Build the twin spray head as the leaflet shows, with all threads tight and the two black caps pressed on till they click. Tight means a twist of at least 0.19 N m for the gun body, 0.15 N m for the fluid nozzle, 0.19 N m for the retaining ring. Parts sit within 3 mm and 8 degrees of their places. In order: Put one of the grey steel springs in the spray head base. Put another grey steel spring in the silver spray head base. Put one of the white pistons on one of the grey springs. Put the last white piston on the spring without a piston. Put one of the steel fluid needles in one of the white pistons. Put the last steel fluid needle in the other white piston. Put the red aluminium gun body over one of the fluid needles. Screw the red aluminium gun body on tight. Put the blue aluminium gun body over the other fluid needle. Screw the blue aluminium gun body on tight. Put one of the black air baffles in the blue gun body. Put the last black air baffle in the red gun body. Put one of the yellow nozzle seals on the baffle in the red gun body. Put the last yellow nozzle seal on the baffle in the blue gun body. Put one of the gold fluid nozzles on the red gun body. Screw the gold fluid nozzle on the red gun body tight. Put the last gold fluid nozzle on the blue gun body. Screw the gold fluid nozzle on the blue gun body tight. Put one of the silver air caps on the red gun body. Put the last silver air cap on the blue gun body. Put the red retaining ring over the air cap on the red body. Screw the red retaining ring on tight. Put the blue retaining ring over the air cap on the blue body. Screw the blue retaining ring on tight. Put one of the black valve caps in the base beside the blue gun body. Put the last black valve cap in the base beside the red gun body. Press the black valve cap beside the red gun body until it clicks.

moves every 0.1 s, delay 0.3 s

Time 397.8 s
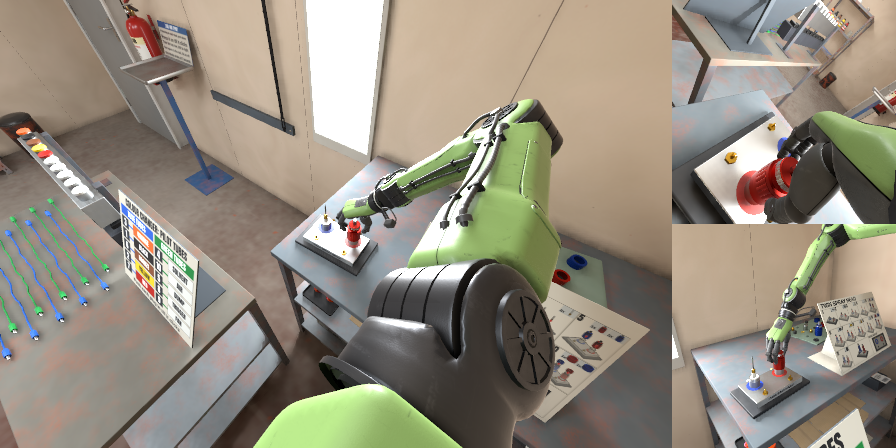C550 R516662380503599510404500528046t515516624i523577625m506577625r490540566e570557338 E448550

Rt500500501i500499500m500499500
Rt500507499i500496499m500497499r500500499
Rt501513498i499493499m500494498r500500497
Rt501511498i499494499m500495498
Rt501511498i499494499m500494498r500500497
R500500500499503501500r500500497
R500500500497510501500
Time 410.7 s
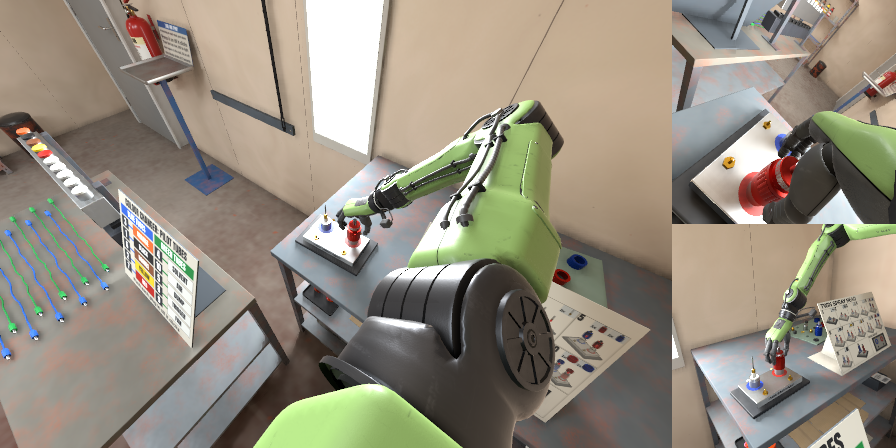C550 R515663380503600506407500536057t515511625i524582626m506583625r490540566e570557338 E448550

hold
Rt500504500i500496500m500496500
Rt500505500i500495500m500495500
Ri500495500m500495500
Rt500504500i500495500m500495500
Rt500504500i500494500m500495500
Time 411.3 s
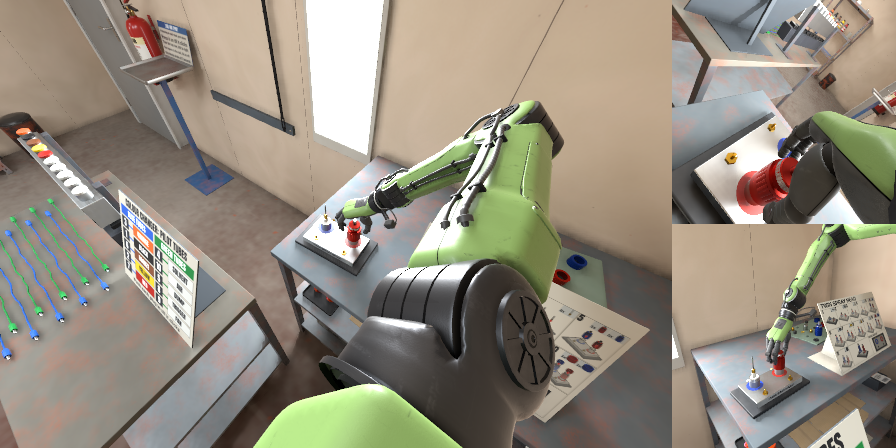C550 R515663380503599510404500528055t515512625i524582626m506582625r490540566e570558338 E448550

Rt500504500i500494500m500495500
Rt500504500i500494500m500495500
Rt500505500i500499500m500499500
Rt501505499i500497499m500498499
Rt501512498i499493498m500495498r500500498
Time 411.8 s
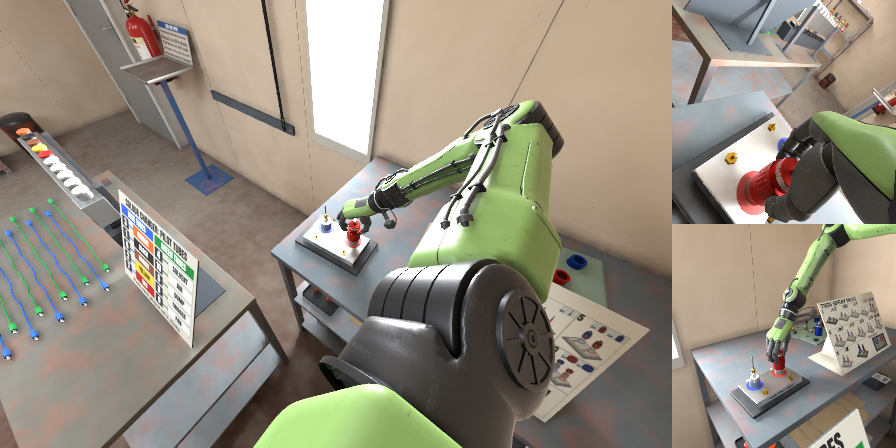C550 R516663380503599510404500528040t515518625i524574626m506574625r490540566e570558338 E448550

Rt501518496i499489497m500491497r500500497
Rt501518496
Rt502519496i499488498m500490498r500500497
Rr500500497
R500500500500501500500i498489498
R500500500497506500500m500491497r500501497
R500501501495513501500t502516497i498490498m500492498
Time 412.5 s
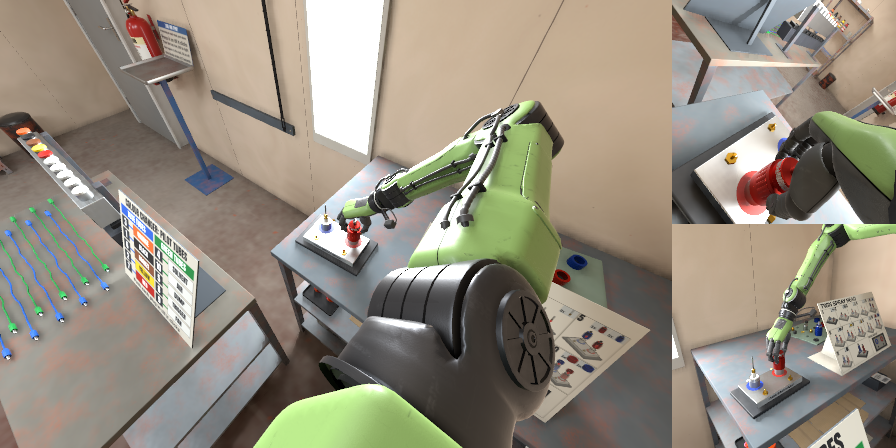C550 R516663380503599510404500528036t515520624i525572625m506572625r490541562e571558338 E448550

R500501501494516502500t503517496m500492497r500501497
R501502501495517503500t505519496i498489498m499491497
R501502502495517502500t507520496i498490498r500501498
R501502502496517502500t509519496m499490497
R501503501497517501500t511519496r500501499
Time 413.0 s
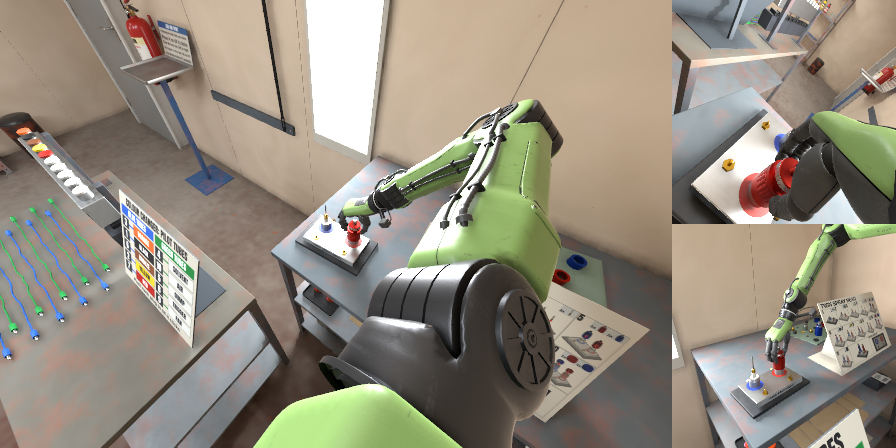C550 R515663380502600503410500544037t511520624i524571626m507573625r490542557e570557338 E448550

R500503499498517501500
R500503499501517499500
R500502499503517497500t511520496
R501501499503517498500
R501500499501517500500t514520496
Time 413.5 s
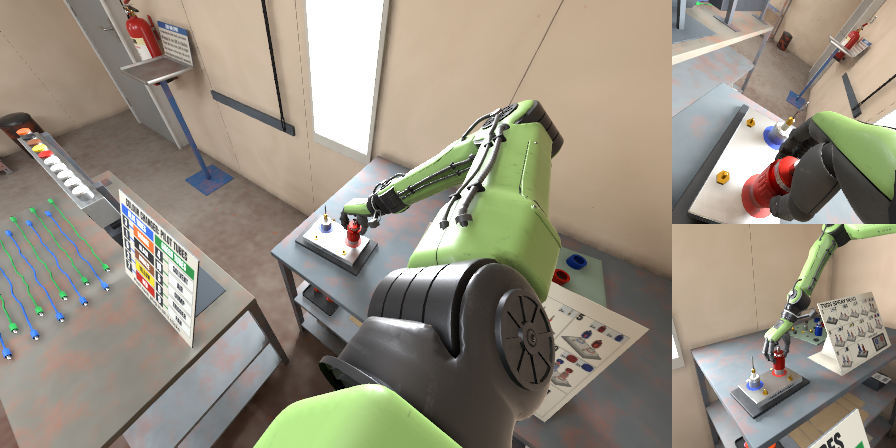C550 R515663380499600498425501566036t511520624i525571626m506572625r490543556e570558338 E448550

R500499498499517501500
R500499498499517501500t515520496i497489497m499493498
R499499498499517501500
R499499498500518502500
R497499497500518503500
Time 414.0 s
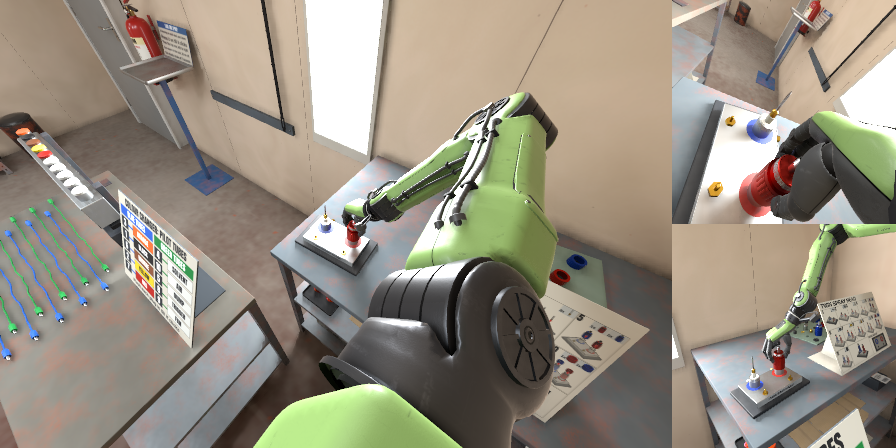C550 R516663380500600500449500586035t510521624i525572626m506571625r490543556e567556339 E448550

R496499496500517504500i498487497m500496499
R497499497500517506500
R498499498500516507500
R498499498500511505500
Rt512514497i498490498m500495499
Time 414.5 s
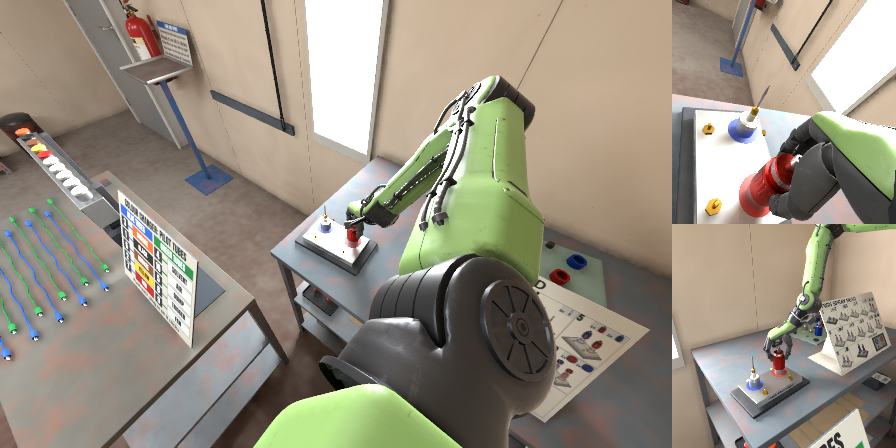C550 R516663380496600501476498597035t511521624i524572626m505570625r490543556e559552344 E448550

Rt504504500i500496500m500499500
Rt500499500i500501500m500501500
Rt501498500i500502500m500503500
R496500498t501497500i500503500m500504500
Rt502496500i500504500m500504500
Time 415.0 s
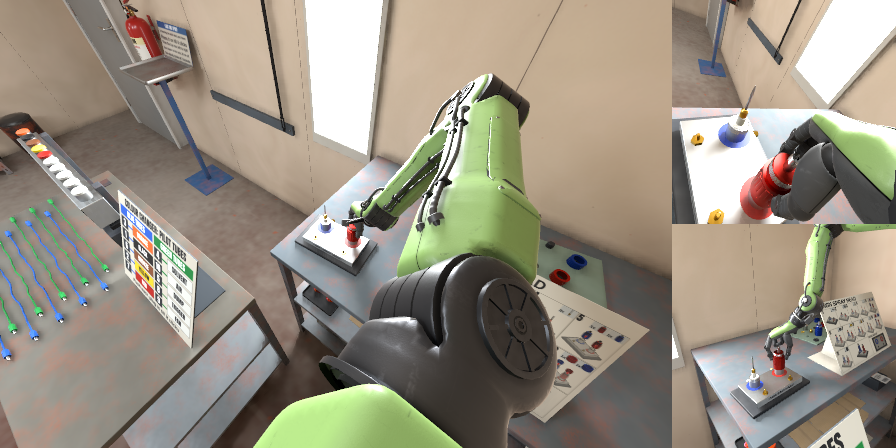C550 R516663380490599501488497599035t509521624i524573626m505570625r490543556e557551344 E448550

Rt504490500i500509500m501511500r500498504
Rt504492500i500507499m501509500r500499505
Rt504496500m501505500r500499506
Rr500499506
R500500500500499500500
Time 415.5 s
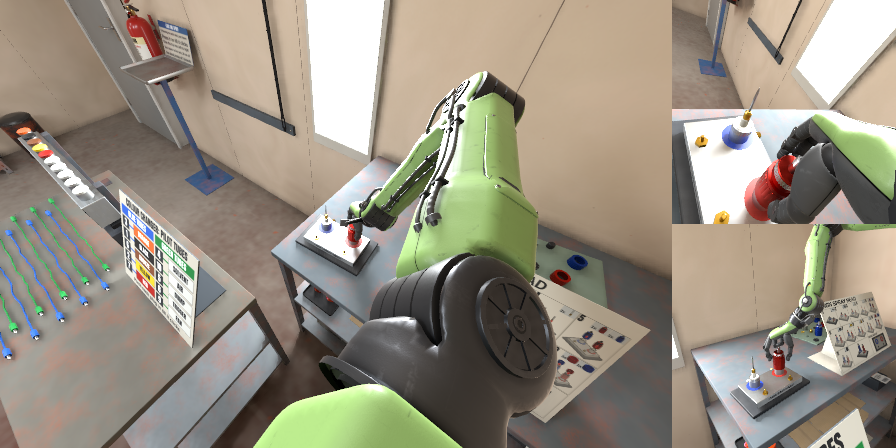C550 R516663380490599501489498599053t512513624i524581626m505580625r490542558e556551345 E448550

R499500500500494497500r500499503
R499500500500488494500
R499499500500484494500r500500501
R499499500500483495500
R500500499500484497500
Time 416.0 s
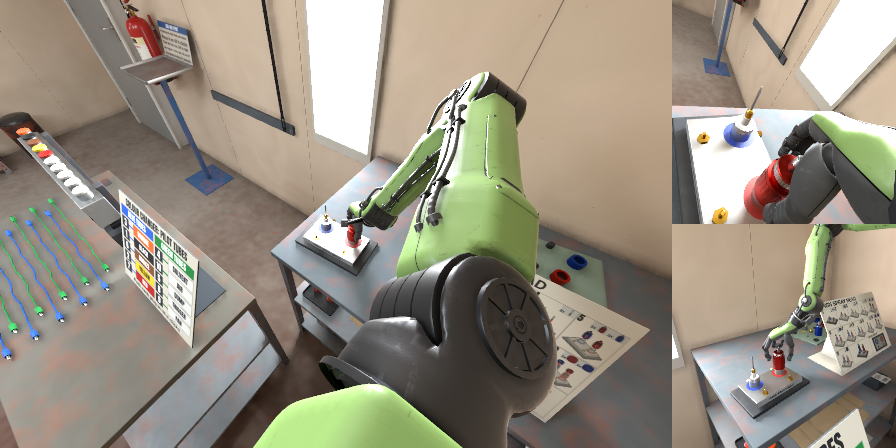C550 R516663380491600501485498599057t514511624i524583625m506583625r490540565e557551345 E448550

R500500499500484498500
R499500500500484498500
R499501500501484498500
R499501500501484499500
R499501500500484500500
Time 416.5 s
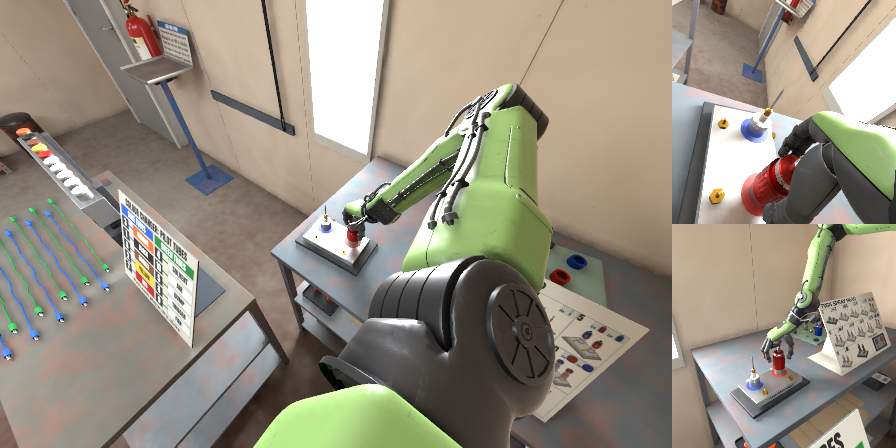C550 R516663380500600500455500589057t514511624i524583625m506583625r490540566e564554342 E448550

R500501501498484501500
R501501501497484503500
R501499501498484502500
R500498500500484501500
R500498499502484499500
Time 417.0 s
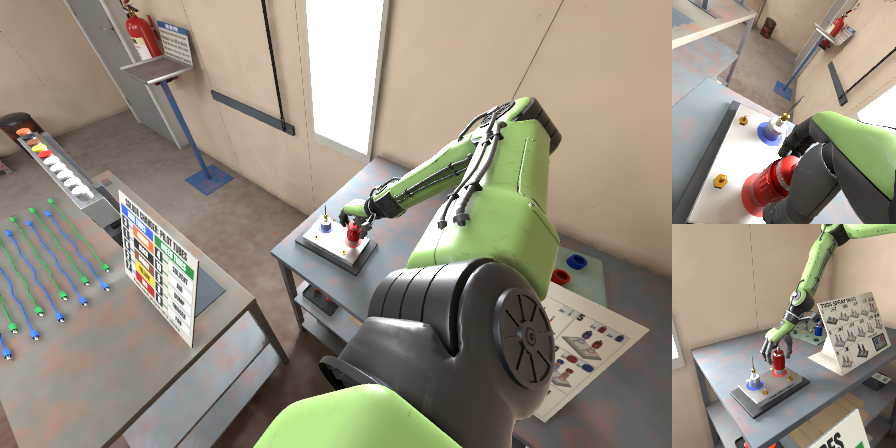C550 R515664380501600499431501572057t514511624i524583625m506583625r490540566e569557339 E448550

R500498499503484498500
R499498499504484498500
R499498499505484498500
R499498499506484498500
R500498499506485498500
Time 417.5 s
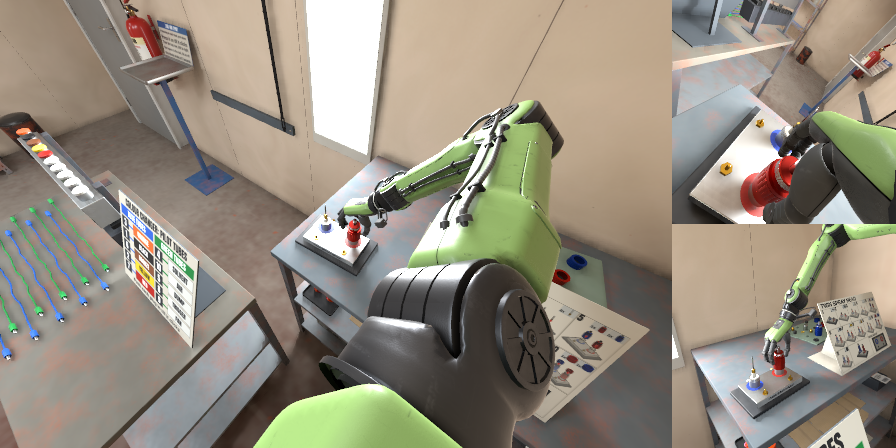C550 R515663380501600501413501549057t514511624i524583625m506583625r490540566e570558338 E448550

R500499500504490498500
hold
hold
hold
hold
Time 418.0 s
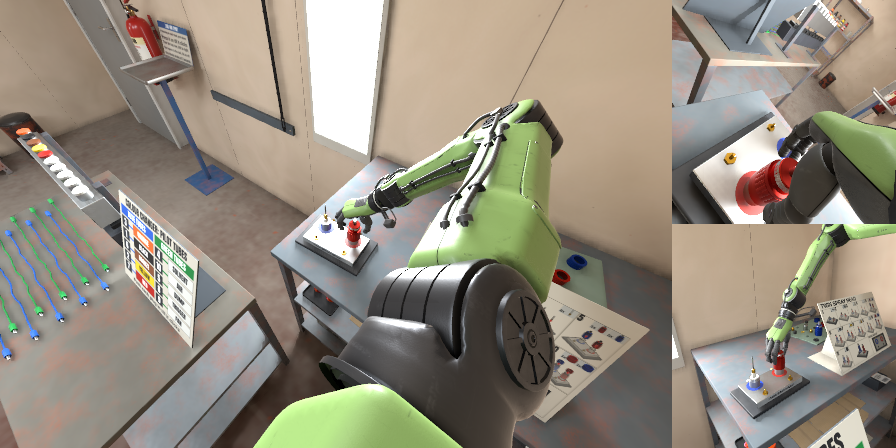C550 R515662380503599510404500528057t514511624i524583625m506583625r490540566e570557338 E448550

Rt501505500i500495500m500496500
Ri500494500m500495500
Rt500505500m500495500
Rt500504500i500495500m500495500
Rt500504500i500495500m500495500
Rt500504500m500495500
Rt500503500i500496500m500495500
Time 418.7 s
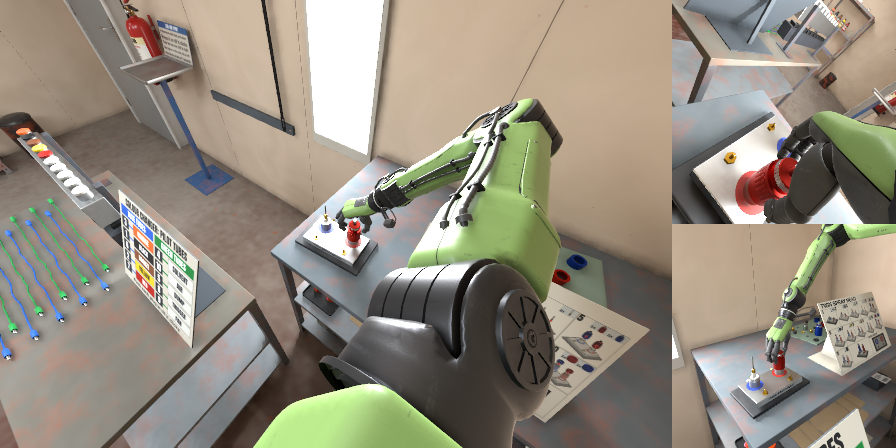C550 R515662380503599510404500528047t515515624i524578625m506578625r490540566e570557338 E448550

Rt500499500i500501500m500495500
Rt500505500i499498500m500498500
Rt501515497i499493499m500494498r500500498
Rt501519496i499491498m500493497r500500497
Rt501515497i500494499m500494498r500500497
Rt501517497i499492499m500492498r500500497
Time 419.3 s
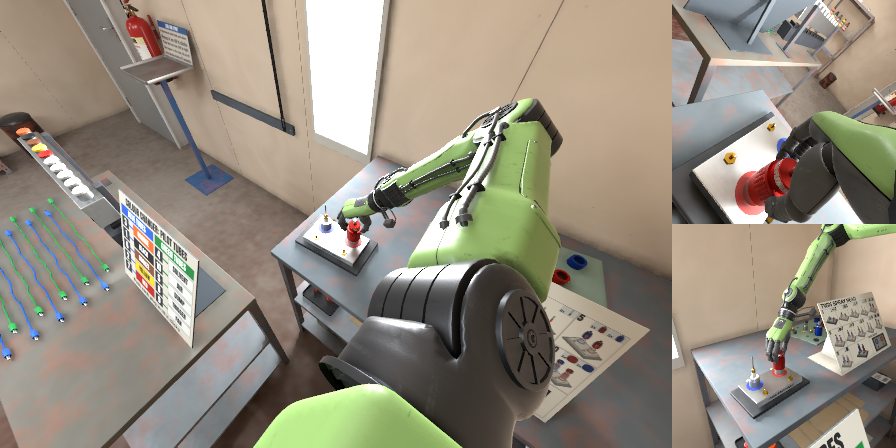C550 R515662380503599510404500528040t515518624i524574625m506572626r490540566e570557338 E448550

Rm500492497r500500497
R500500500499501500500t502517496i499492498r500500497
R500500500498505501500t502518496r500500497
R500501500496510502500i499491498m500491497r500501497
R500501500496513502500t502520495
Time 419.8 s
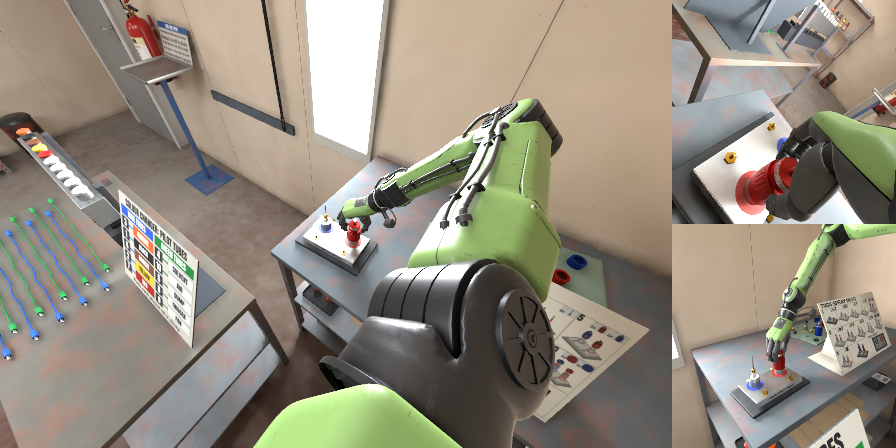C550 R515662380503599510404500528037t515520624i524573625m506572625r490540561e570557338 E448550

R500501500496513502500t504522495i498490498m499489497r500501498
R500502501496513502500t507524494i498489498m499488496r500501498
R501502501495514502500r500501499
R501503501496514502500t511524494r500501499
R500503500497514501500
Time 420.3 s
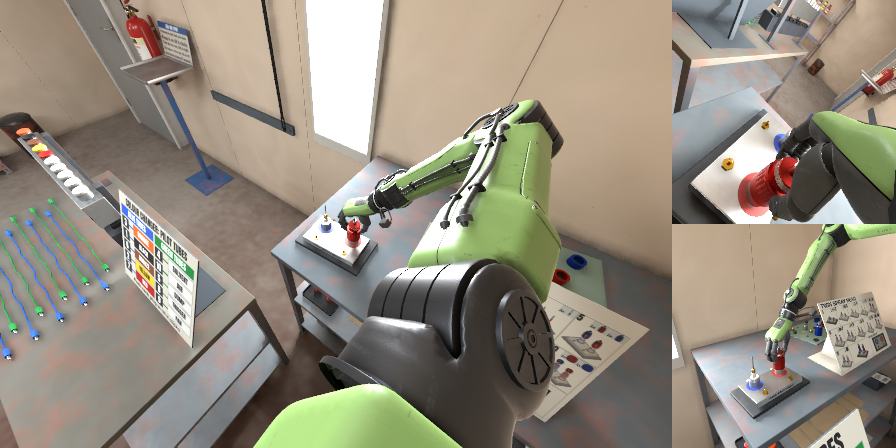C550 R515663380502600504410500543036t511521624i524572625m507572625r490541557e570558338 E448550

R500503499498514501500
R500503499498513500500t514524494
R500503499499509500500
R500503499t518524494
hold
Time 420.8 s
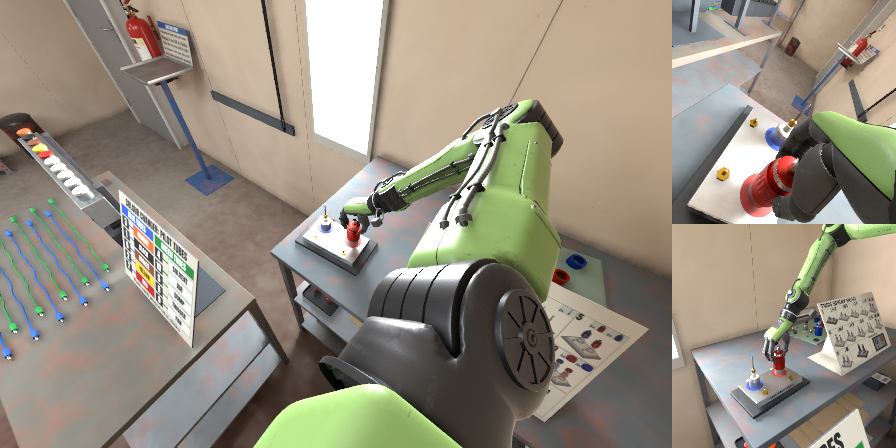C550 R515663381499600498422501562035t507522623i525571625m506571624r490543556e570558338 E448550

Rt518524494i498489497m499490497
hold
hold
Rt509512498i499494499m500496499
Rt499500500i500500501m501500500
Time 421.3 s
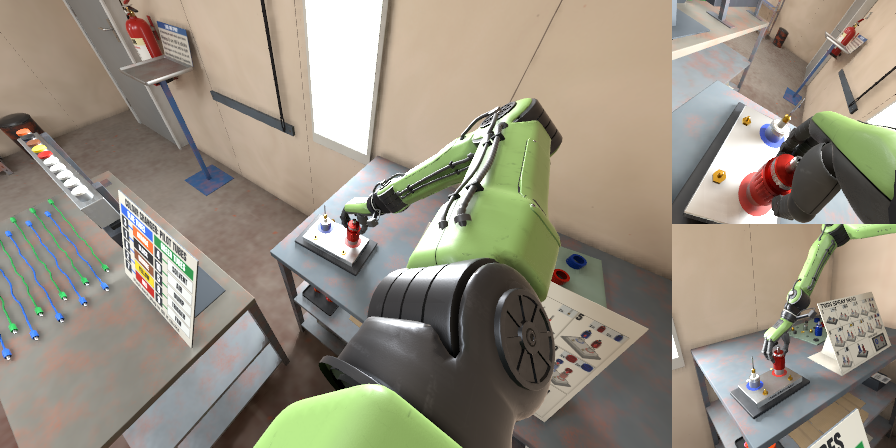C550 R516663381500600498427501568034t509522623i524572625m505569624r490543556e569557339 E448550

Rt500499500i500502500m500502500
Rt501498500i500503500m500503500
Rt502497500i500504500m500504500
Rt503493500i500508500m501508500r500499503
Rt505490501i500508500m501511501r500499505
Rt505493501r500499505
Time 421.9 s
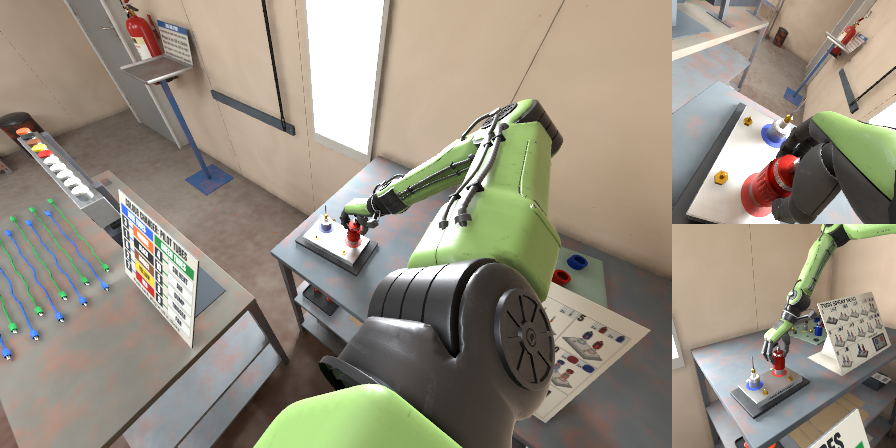C550 R516664380499600497427501568040t508518623i524575625m505573624r490543556e570557338 E448550

Ri499503500r500499506
Rt502500500m500501500r500499505
Rr500499504
hold
hold
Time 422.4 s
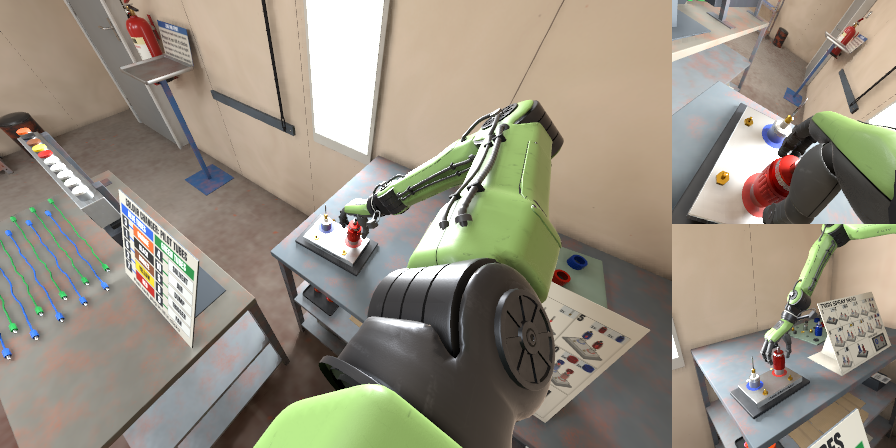C550 R516664380499600497427501568059t514509624i524583625m506584625r490541562e570558338 E448550

Rt500506500i500495500m500495500r500500501
hold
Ri500495500m500495500
Rt500504500i500495500m500495500
Rt500504500i500495500m500495500
Ri500495500m500495500
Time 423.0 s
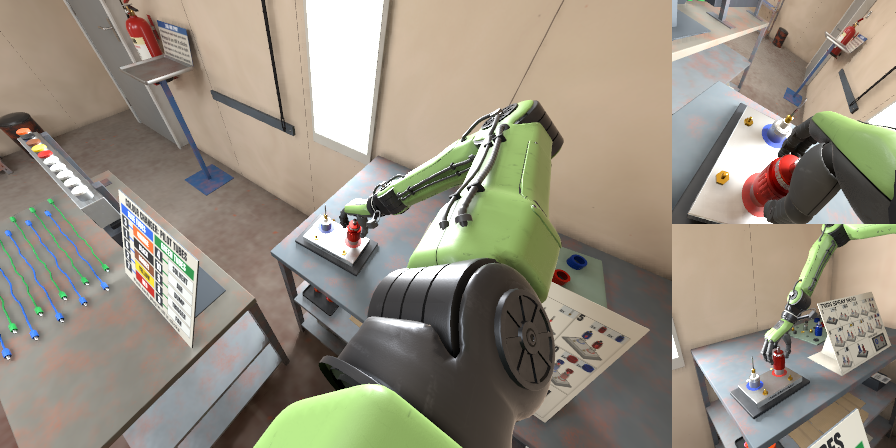C550 R516664380499600497427501568050t515515624i523580625m506580625r490540566e570558338 E448550

Rt500504500i500495500m500495500
Rt500504500i500495500m500495500
Rt501506499i500497499m500497499
Rt502520496i499491498m500491497r500500497
R500500499501503499500t503533490i498485496m499485494
R499500499503508498500t504536488i498483496m499484494r500500497
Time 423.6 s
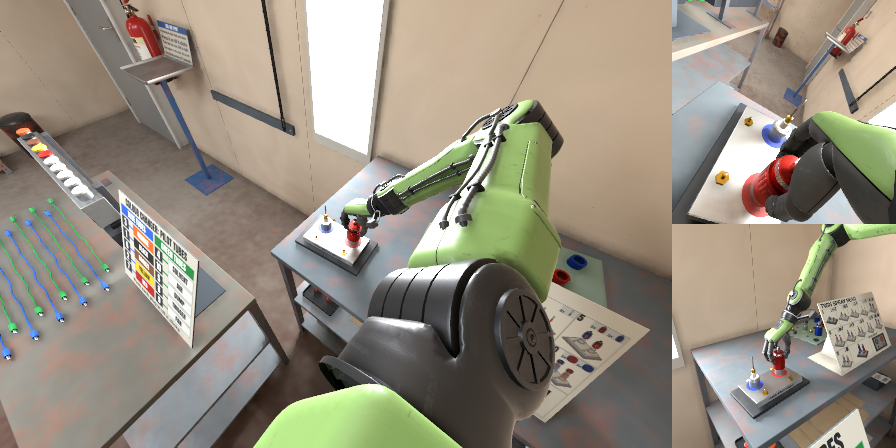C550 R516664380499600497427501568039t515518624i524573626m506573626r490540566e570558338 E448550

R499500499503511498500t504536488i498481495m499482494r500500497
R500499499502513499500r500500497
R500499500501513500500t508535488m500481493r500500497
R501498500500513500500r500500497
R501498500500513501500t511536487
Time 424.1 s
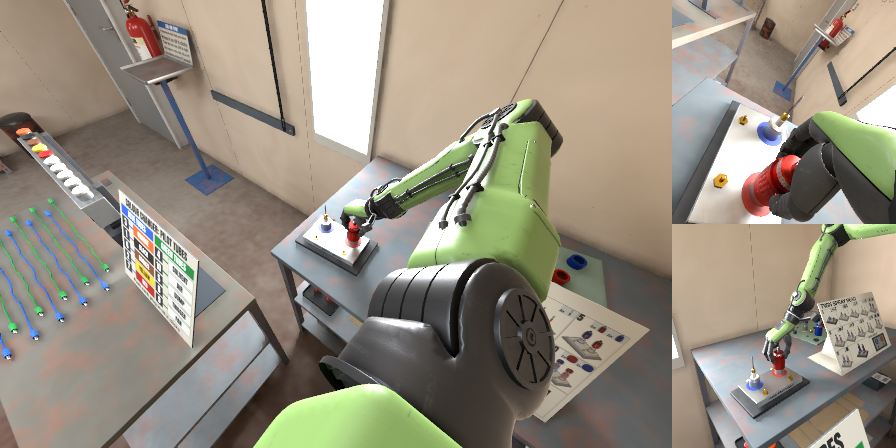C550 R516664380501600500435500576036t511521624i524572625m506573625r490540562e570557338 E448550

R501498500500513501500m499480492r500501497
R501498500500514501500
R501498500500514501500t513535488i496482495
R500498500500511501500t514535488r500501499
hold
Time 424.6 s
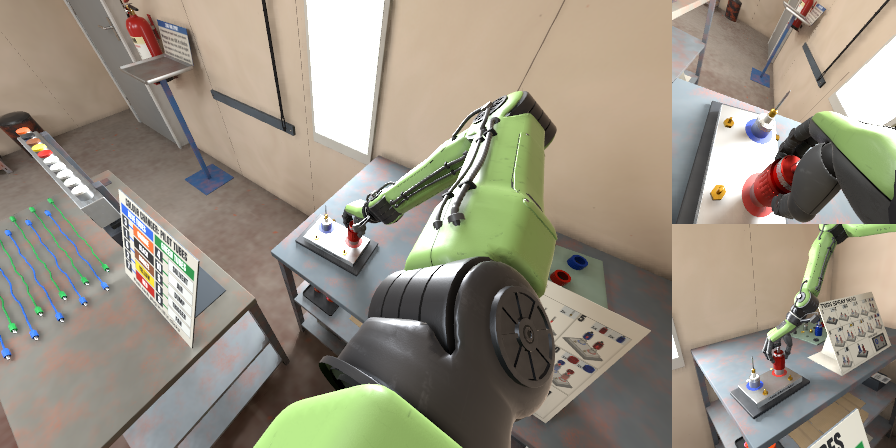C550 R516663379500600500453500588035t509522624i525571625m507573625r490541557e568555339 E448550

R501499500500503500500t517535487m498479492r500502499
hold
hold
Rt514528492i497486496m499484494
Rt505509499i499495499m500494499
